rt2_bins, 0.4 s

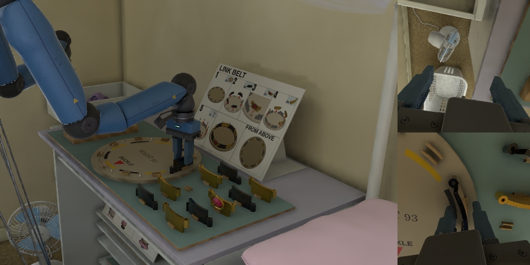R 538 -193 58, 0 0 -100, 31 -95 1, 30. L 418 467 96, 0 0 -100, 0 -100 0, 94. Base. Camera -216 -1350 648, 54 77 -34, 82 -57 2

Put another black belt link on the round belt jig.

0 129 128 146 128 128 130 174 128 128 128 128 128 128 0 128 128 128
